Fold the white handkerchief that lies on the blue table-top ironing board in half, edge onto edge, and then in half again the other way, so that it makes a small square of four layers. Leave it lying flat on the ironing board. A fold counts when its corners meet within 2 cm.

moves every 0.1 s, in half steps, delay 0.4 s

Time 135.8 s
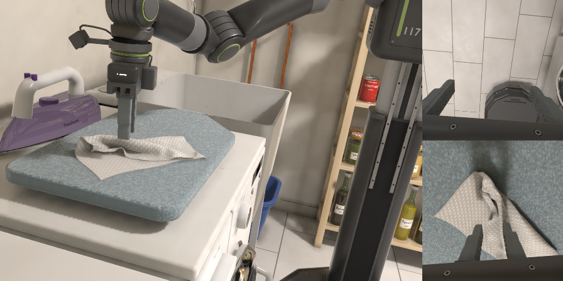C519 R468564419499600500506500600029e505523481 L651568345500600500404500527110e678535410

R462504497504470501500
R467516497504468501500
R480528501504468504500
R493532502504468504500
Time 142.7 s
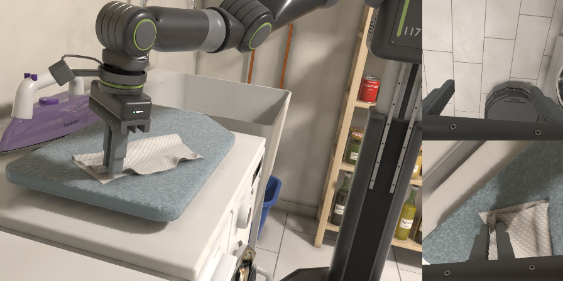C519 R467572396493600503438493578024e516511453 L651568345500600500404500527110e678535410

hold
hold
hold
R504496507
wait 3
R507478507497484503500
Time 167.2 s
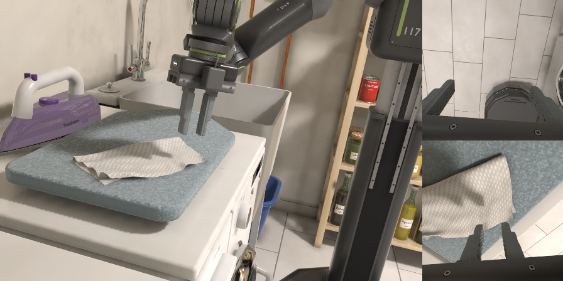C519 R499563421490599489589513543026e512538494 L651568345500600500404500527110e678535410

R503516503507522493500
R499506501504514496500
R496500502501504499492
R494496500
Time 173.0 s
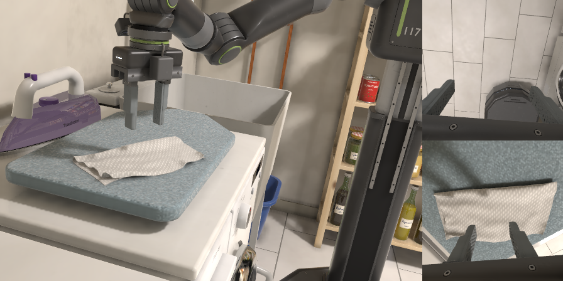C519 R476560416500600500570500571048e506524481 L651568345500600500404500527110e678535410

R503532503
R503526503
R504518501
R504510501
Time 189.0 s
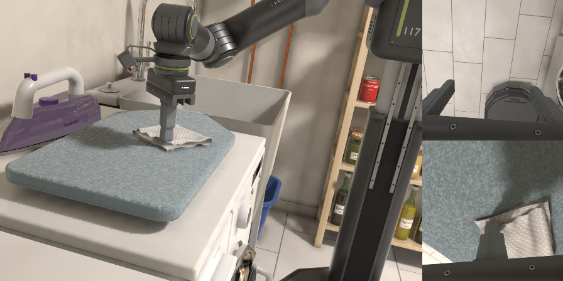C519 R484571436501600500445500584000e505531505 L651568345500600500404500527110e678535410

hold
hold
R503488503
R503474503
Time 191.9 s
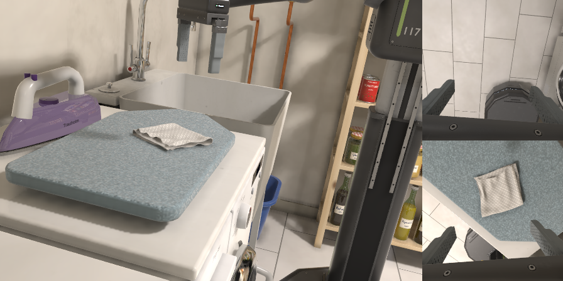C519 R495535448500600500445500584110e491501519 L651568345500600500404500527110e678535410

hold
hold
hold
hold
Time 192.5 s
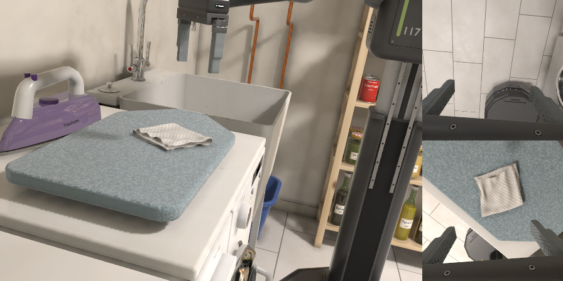C519 R495535448500600500445500584110e491501519 L651568345500600500404500527110e678535410

done
